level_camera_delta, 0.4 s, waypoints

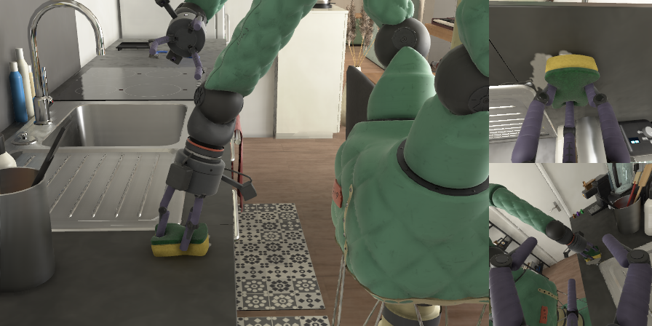R -120 175 1060, 3 16 -99, -100 -2 -3, 102. L -112 447 824, -30 95 -10, 49 6 -87, 45. Camera 472, 0 36 93, 100 -1 0

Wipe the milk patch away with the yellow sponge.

R499500499500500500501 L478503528500500500497
